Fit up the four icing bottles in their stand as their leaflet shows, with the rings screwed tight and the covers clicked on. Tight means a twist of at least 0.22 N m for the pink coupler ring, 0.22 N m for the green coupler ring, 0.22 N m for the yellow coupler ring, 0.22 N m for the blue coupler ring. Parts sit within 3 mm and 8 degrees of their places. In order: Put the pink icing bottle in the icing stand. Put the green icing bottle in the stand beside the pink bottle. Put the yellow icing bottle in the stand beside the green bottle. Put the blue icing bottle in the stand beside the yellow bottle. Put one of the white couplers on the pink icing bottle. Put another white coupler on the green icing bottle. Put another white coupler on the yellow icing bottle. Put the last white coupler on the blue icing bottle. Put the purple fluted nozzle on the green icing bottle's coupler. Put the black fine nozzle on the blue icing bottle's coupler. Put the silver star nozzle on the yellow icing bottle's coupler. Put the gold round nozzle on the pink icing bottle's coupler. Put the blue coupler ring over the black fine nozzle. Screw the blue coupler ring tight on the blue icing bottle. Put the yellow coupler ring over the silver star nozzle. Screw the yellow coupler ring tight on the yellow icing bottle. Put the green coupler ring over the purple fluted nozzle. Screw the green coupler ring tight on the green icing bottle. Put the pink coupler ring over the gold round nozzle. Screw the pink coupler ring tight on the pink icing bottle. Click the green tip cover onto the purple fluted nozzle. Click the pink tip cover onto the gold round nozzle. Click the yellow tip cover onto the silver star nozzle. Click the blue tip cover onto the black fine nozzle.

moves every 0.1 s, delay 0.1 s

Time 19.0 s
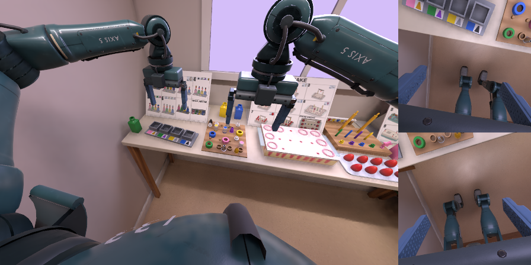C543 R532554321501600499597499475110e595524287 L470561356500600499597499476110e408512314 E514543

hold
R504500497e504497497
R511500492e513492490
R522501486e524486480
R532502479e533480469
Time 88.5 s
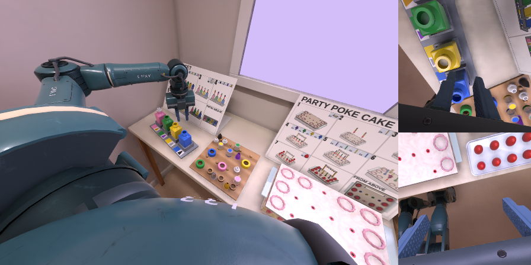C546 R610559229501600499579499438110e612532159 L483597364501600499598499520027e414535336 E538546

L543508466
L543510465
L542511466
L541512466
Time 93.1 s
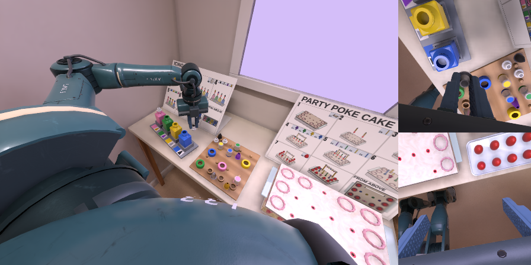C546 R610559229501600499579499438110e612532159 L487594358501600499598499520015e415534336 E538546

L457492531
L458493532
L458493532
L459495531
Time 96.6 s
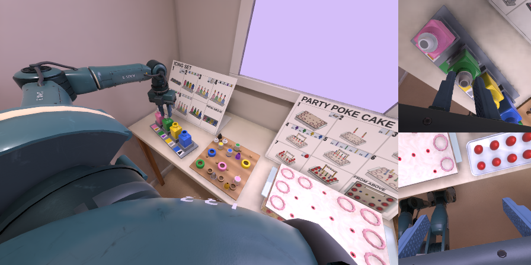C546 R610559229501600499579499438110e612532160 L457601381501600499598499479028e404536329 E538546

L500486500
L509483498500502500500
L524487493500505500500
L538496489500507500500
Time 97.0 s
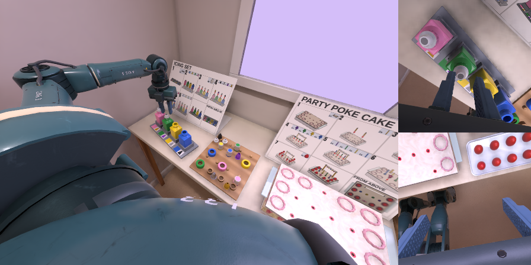C546 R610559229501600499579499438110e612532160 L462595380501600499597499476028e406535330 E538546

L545507486500509500500
L547515484500510500500
L547517483500510500500
L547517485500510500503
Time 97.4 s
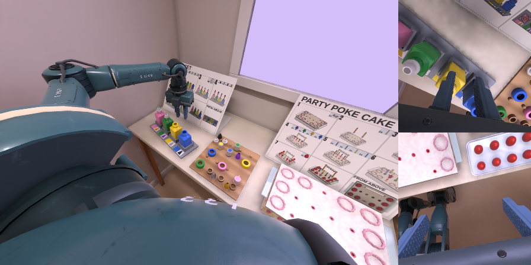C546 R610559229501600499579499438110e612532159 L482600373500600499592500462028e417538338 E538546

L547517486500509500500e534504517
L548516486500509500497
L547515486500510500500
L545516485500510500500
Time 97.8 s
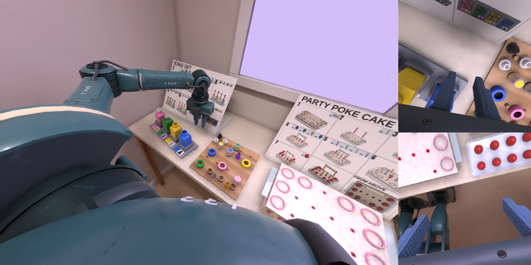C546 R610559229501600499579499438110e612532160 L503607367499600499586500449028e433540345 E538546

L544517485500509499500
L536518488500507499500
L521517493500504500500
L509512496500502499503
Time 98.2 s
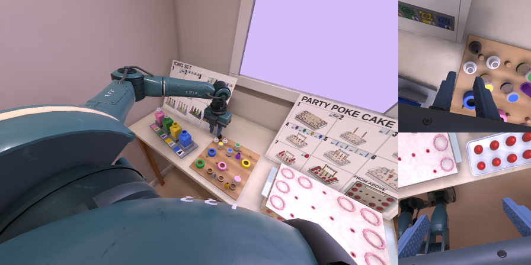C546 R610559229501600499579499438110e612532160 L518615362499600499580500440028e447545347 E538546

L502506498
L500501500500500500496
hold
hold
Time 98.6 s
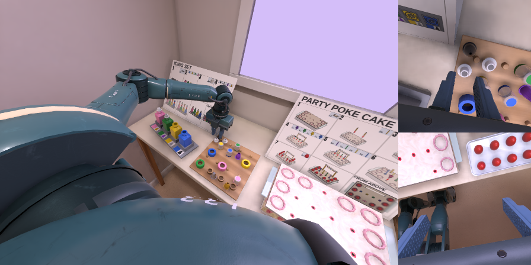C546 R610559229501600499579499438110e612532160 L519616362500600499580499440027e447545347 E538546

hold
hold
L500506500500503500500
L500513500501506500500
L499517501501506500500
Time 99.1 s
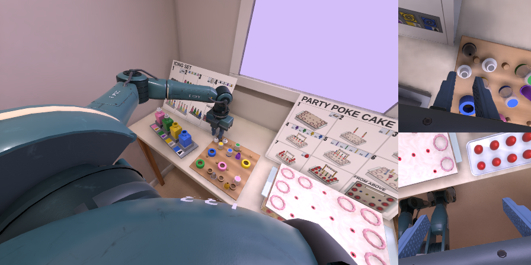C546 R610559229501600499579499438110e612532160 L519619362500600499577500436027e447546347 E538546

L499517501500504500500
L500511500
L500504500500501500500
hold
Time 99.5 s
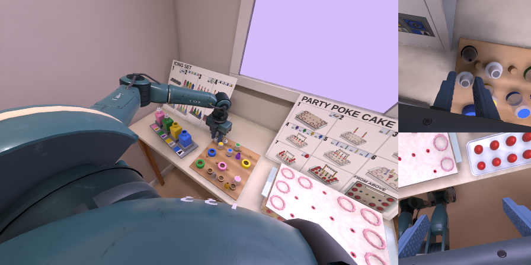C546 R610559229501600499579499438110e612532160 L519624362500600499574500433027e448548347 E538546

hold
L500500500500500500483
hold
hold
hold
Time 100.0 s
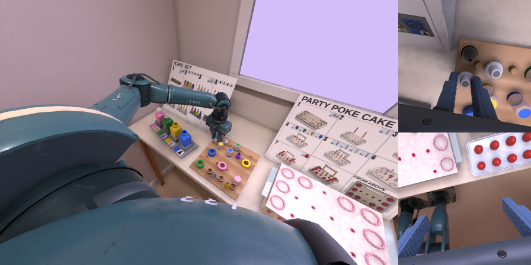C546 R610559229501600499579499438110e612532160 L519624362500600499574500433016e448548347 E538546

L500499500
L500491500
L497482501
L484475502500499500500
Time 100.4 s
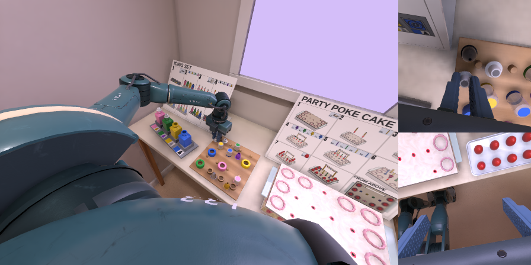C546 R610559229501600499579499438110e612532160 L519621362500600499574500433015e447547347 E538546

L469472502500498500500
L460474504500498500500
L457476506499498500500
L456475506499498500500
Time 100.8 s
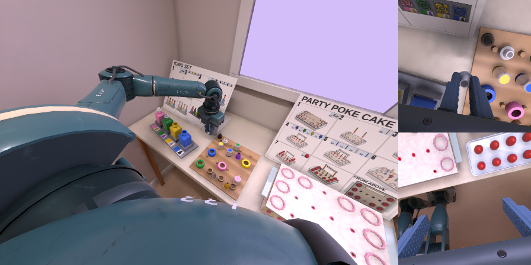C546 R610559229501600499579499438110e612532160 L505610363500600500576500435015e431541344 E538546

L454474506500498500500
L454474506500497500500
L455474506
L456476505500498501500
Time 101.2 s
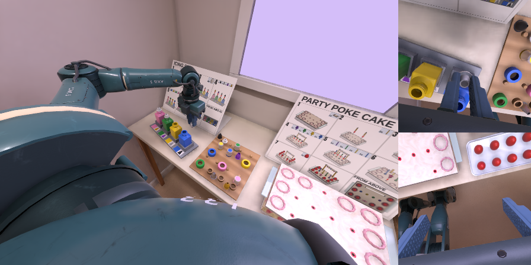C546 R610559229501600499579499438110e612532160 L484598366501600500578499438015e413537335 E538546

L459481505500498501500
L471494504
L485508502499499500500
L494514501
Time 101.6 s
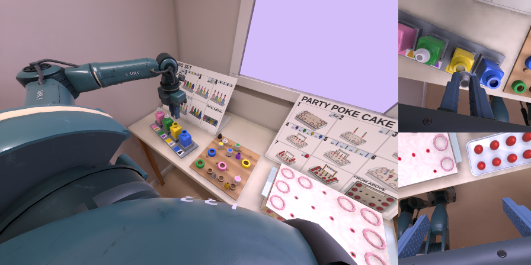C546 R610559229501600499579499438110e612532160 L470593368500600499579499439015e405535329 E538546

L498513500
L500507500
hold
hold
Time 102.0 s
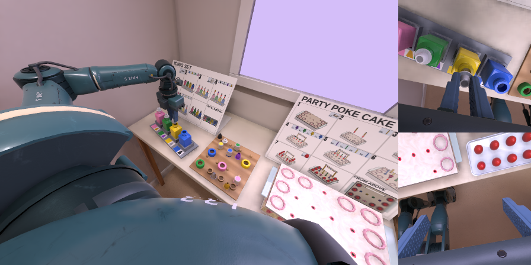C546 R610559229501600499579499438110e612532160 L469597368500600499580499440015e404536329 E538546

L501501500500499500500
L502502500500492500500
L502504501500485500500
L501505501500482500500
L500505501500482500500
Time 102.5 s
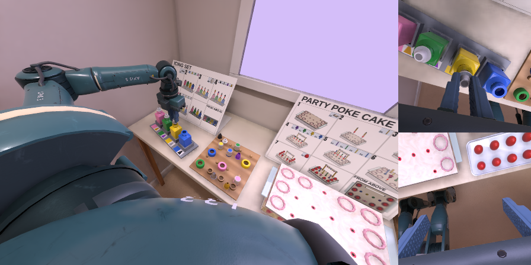C546 R610559229501600499579499438110e612532160 L469598368500600499588499453015e405536329 E538546

L500504500501482500500
L500504500501484500500
L500505500500490500500
L500505500
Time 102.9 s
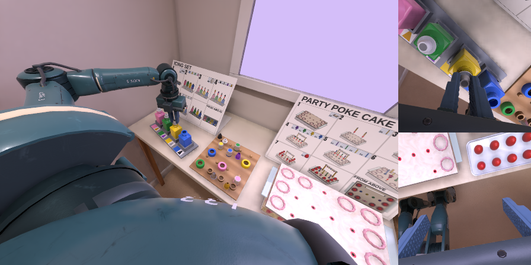C546 R610559229501600499579499438110e612532160 L469600368500600500597500476015e405537329 E538546

L501504500
L501504500
L500500500
hold
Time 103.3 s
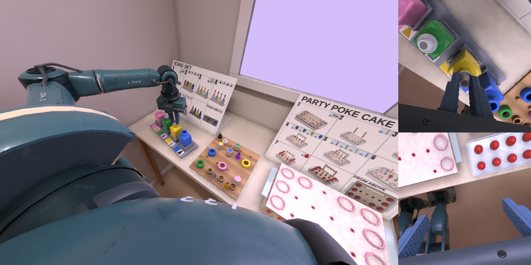C546 R610559229501600499579499438110e612532160 L469601368500600500597500477015e405537330 E538546

hold
hold
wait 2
L500500500500500500514
L501500500500500500513
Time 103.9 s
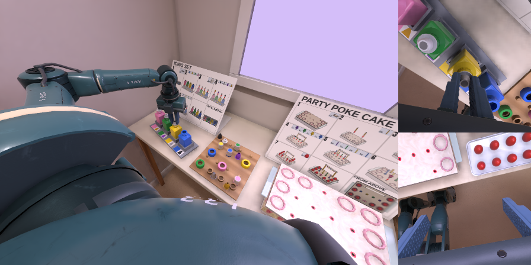C546 R610559229501600499579499438110e612532160 L469601368500600499597499477015e405537329 E538546

hold
L500500500
L500496500
L500487500
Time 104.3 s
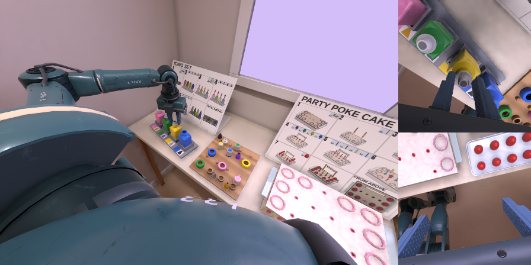C546 R610559229501600499579499438110e612532160 L469601368500600499597500477028e405537330 E538546

L506482500500497500500
L520485498500492500500
L533494496500487500500
L541505494500483500500
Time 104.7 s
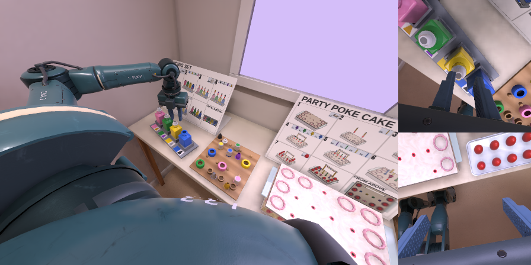C546 R610559229501600499579499438110e612532160 L475595368501600500599499486028e410537333 E538546

L544514493499481501500
L546516493499481500500
L546515493500481500503
L546515495501481500500
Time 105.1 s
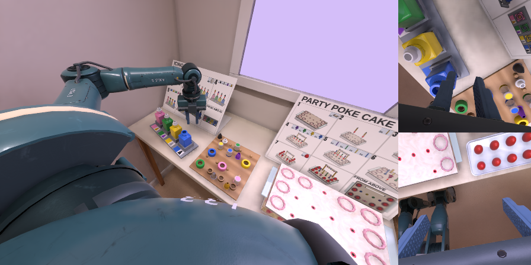C546 R610559229501600499579499438110e612532160 L495600365500600499599500514028e426541342 E538546

L548516495500481500497e542507513
L547517495500481499500e542508510
L544517495501481499495e542509507
L541518494500482500500
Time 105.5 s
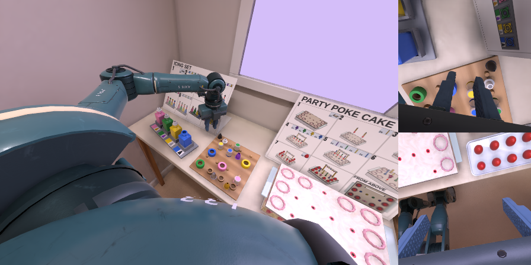C546 R610559229501600499579499438110e612532160 L515608362500600499591500542026e445544347 E538546

L536518494500484500500
L523518496500490499500
L512515498500495499500
hold
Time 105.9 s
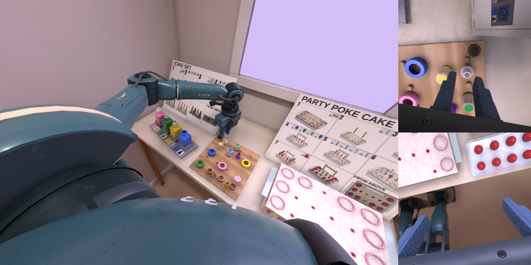C546 R610559229501600499579499438110e612532160 L529616360500600499580501559026e456549347 E538546

L501501500
hold
hold
L501508499501500500500
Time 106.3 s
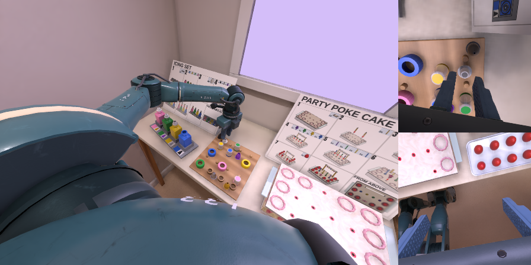C546 R610559229501600499579499438110e612532160 L529616360501600499580500560026e457549347 E538546

L502515499
L502517499
L501514500
L500509500
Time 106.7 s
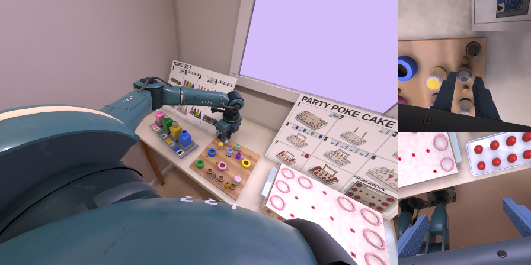C546 R610559229501600499579499438110e612532160 L530623360501600500580500560026e458552346 E538546

hold
hold
L500500500501500499484
hold
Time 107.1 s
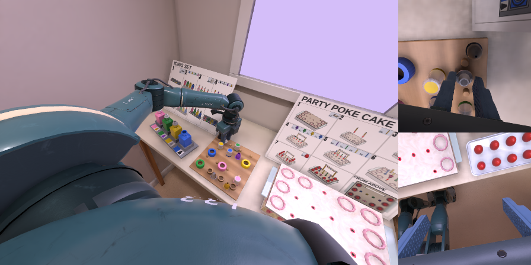C546 R610559229501600499579499438110e612532160 L530624360501600500580499560024e458552346 E538546

L500500500500500500500
hold
L500499500
L499491500500500500495
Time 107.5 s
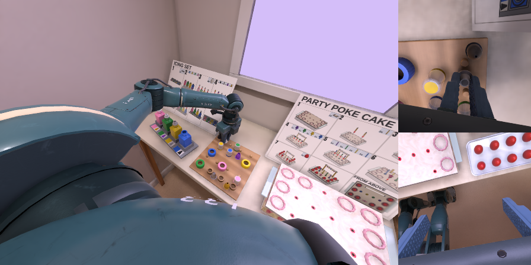C546 R610559229501600499579499438110e612532160 L530624360501600500580499560016e458552346 E538546

L496482499500500500504
L483476497
L470472496
L460472496
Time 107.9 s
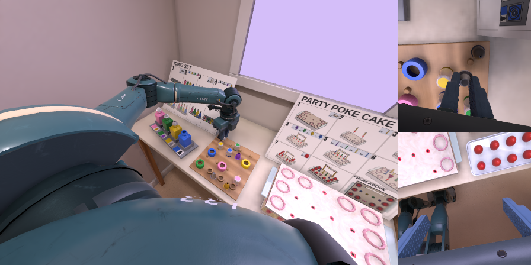C546 R610559229501600499579499438110e612532160 L523614359502600501580498560015e449547347 E538546

L456474496
L455474495
L455474494
L455474494
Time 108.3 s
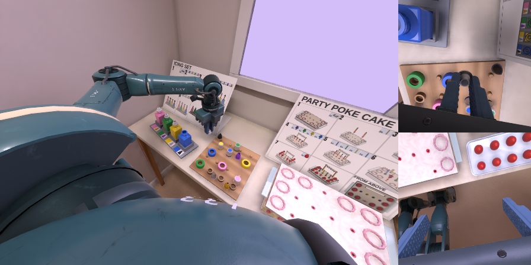C546 R610559229501600499579499438110e612532160 L503602357502600501580498560015e429542343 E538546

L456475495
L457477496
L459480496
L472494497
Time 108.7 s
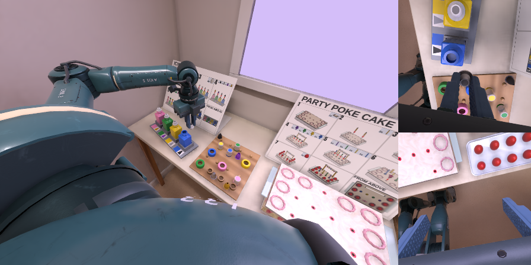C546 R610559229501600499579499438110e612532160 L484592354502600501580498560015e411537334 E538546

L487508499
L496514500
L498513501
L499507500
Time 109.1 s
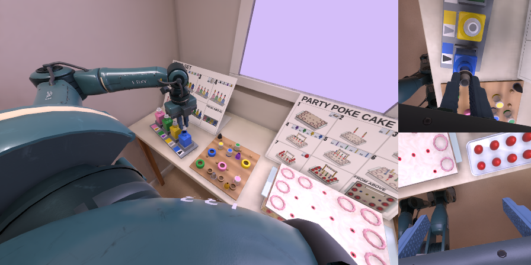C546 R610559229501600499579499438110e612532160 L481596354501600500580499560015e409537332 E538546

L500502500
hold
hold
L500501500500501500500
L501502500500508500500
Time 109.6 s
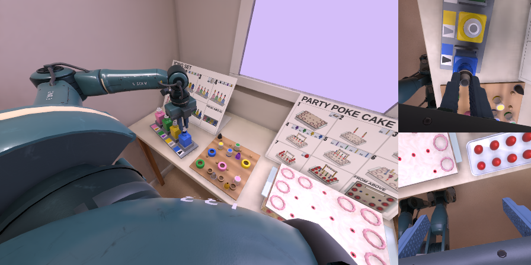C546 R610559229501600499579499438110e612532160 L481597354501600500580499560015e409537332 E538546

L502504500500515500500
L502505501500518500500
L501505500500518500500
L500504500500518500500
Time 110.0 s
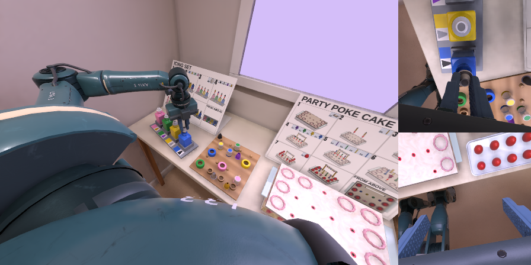C546 R610559229501600499579499438110e612532160 L481599354501600500593499538015e409538333 E538546

L500504500500517500500
L500505500500510500500
L500505500
L500505500
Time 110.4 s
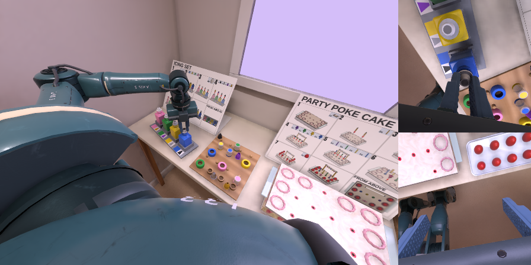C546 R610559229501600499579499438110e612532160 L481601354501600500597499522015e409538333 E538546

L501504500
L500500500
hold
hold
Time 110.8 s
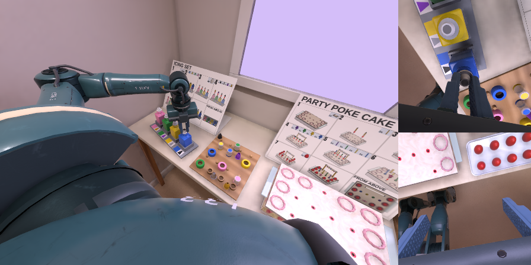C546 R610559229501600499579499438110e612532160 L481601354501600500597499523015e409539333 E538546

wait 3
L500500500500500500515
L501500501500500500513
hold
L500500500
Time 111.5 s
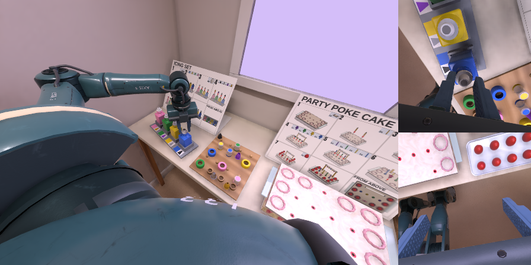C546 R610559229501600499579499438110e612532160 L481601355501600500597499523028e410539333 E538546

hold
L500493500
L500485500
L510483497
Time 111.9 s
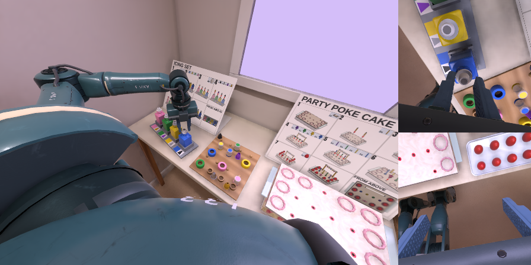C546 R610559229501600499579499438110e612532160 L481598355501600500597499523028e409538333 E538546

L524487493500498500500
L537497490500497500500
L545510488500496500500
L548518486499496500500
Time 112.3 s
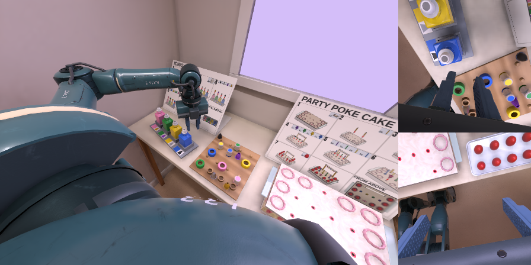C546 R610559229501600499579499438110e612532160 L496597351501600500596499527028e422540340 E538546

L548519486499496500505
L547517486500496500500
L545516485500496500500e545508510
L545517486500496500497
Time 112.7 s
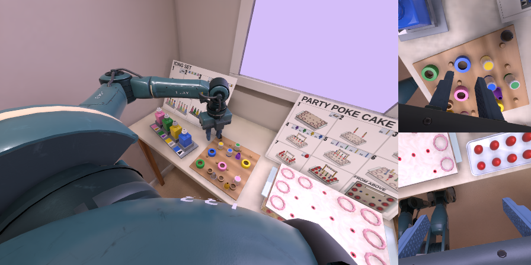C546 R610559229501600499579499438110e612532160 L517604344500600499595500533033e442545346 E538546

L547516488501496499500
L545517488500497499500
L541517489500497499500
L530517492500497500500
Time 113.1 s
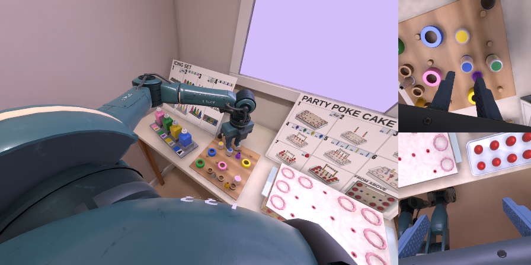C546 R610558229501600499579499438110e612532160 L537611339501600499593500538030e462550346 E538546

L517516496
L507511499
hold
hold
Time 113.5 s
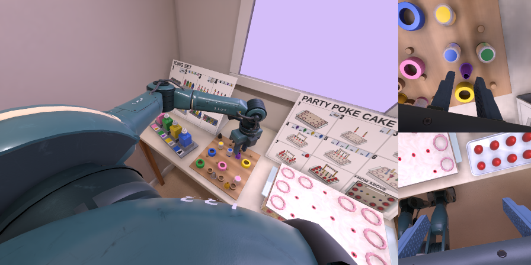C546 R610558229501600499579499438110e612532160 L542616338500600499592500539030e468552345 E538546

hold
hold
L500505500
L501511501500500499500
L501517501
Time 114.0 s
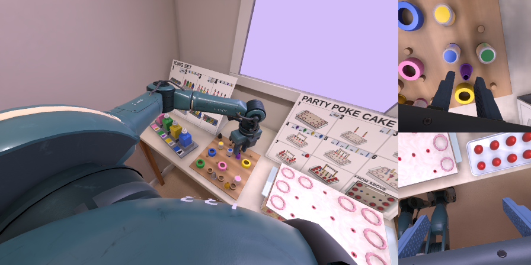C546 R610558229501600499579499438110e612532160 L542619338501600499592499539030e467554345 E538546

L501520501
L502517501
L502511500
L501505500
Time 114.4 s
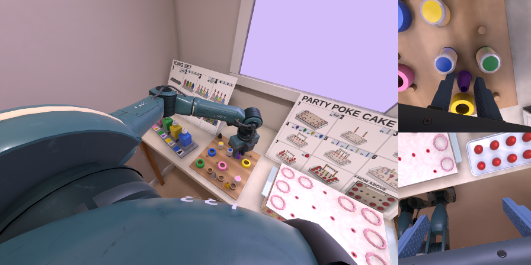C546 R610558229501600499579499438110e612532160 L542626338501600499592499539030e468557344 E538546

L500502500
L500501499
L500500499500500500485
L500500500
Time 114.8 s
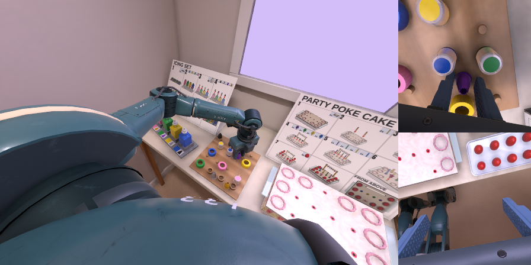C546 R610558229501600499579499438110e612532160 L542626338501600499592499539030e468557344 E538546

hold
hold
L500499500
L499491500
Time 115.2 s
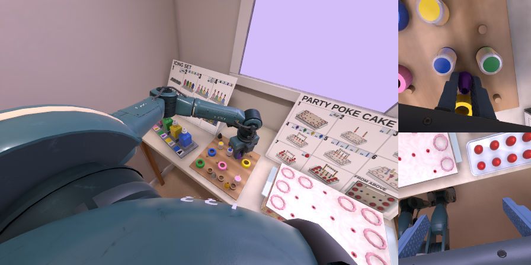C546 R610558229501600499579499438110e612532160 L542626338501600499592499539019e468557344 E538546

L499479500
L497466501
L493458503
L480463510
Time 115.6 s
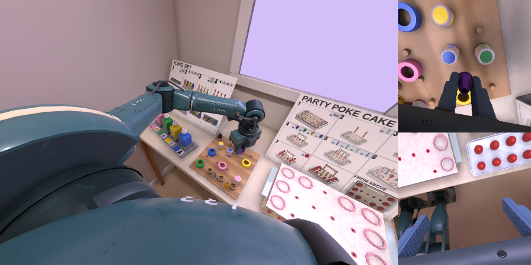C546 R610558229501600499579499438110e612532160 L541613339502600499592499539019e466551346 E538546

L466471517
L457481521
L453487523
L452490524
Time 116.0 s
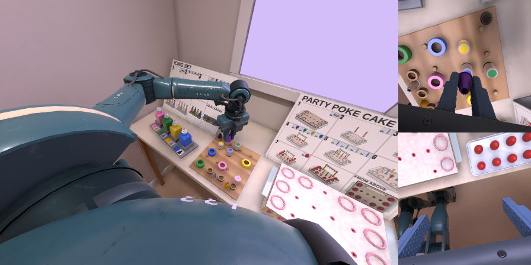C546 R610558229501600499579499438110e612532160 L523603347502600499592499539019e447545347 E538546

L453490524
L454490524
L454489523
L454488523
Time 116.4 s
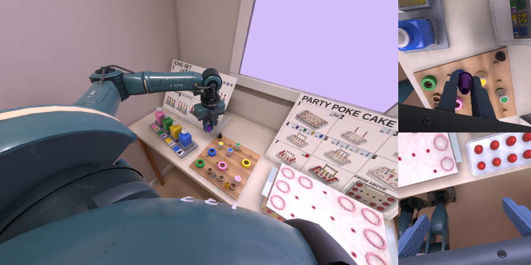C546 R610558229501600499579499438110e612532160 L502598358502600499592499539019e428542343 E538546

L454488522e465489485
L454490523e468490484
L454490524e471490484
L453490525
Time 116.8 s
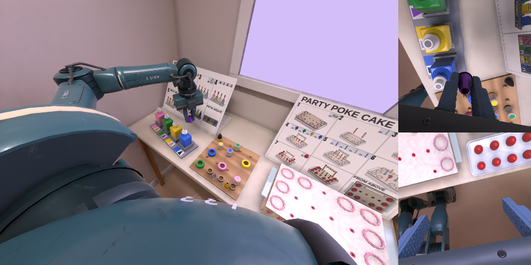C546 R610559229501600499579499438110e612532159 L481594368502600499592499539019e413538336 E538546

L453490525
L453491525
L456493524
L469502516
